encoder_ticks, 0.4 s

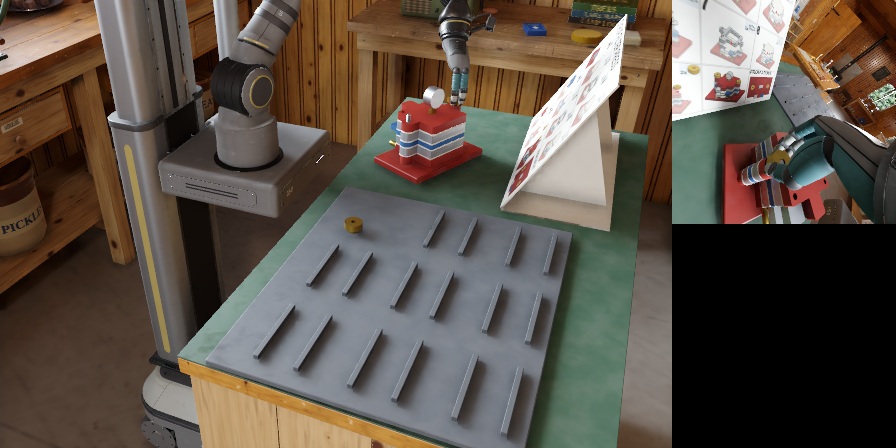R joints -74 36 -54 82 -9 81 99, 464 173 122, 0 0 -100, 29 -96 0, 16, tips 17 25 104, 19 52 105, 4 55 105. Torso joints 489. Base. Camera 728 -1112 657, -32 77 -55, 92 38 -1
1202,2456,1430,2980,1951,2965,3179,16,17,25,104,19,52,105,4,55,105,489,0,0,2048

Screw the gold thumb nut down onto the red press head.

1200,2454,1430,2983,1951,2963,3178,0,18,60,86,16,28,94,4,39,99,489,0,0,2048
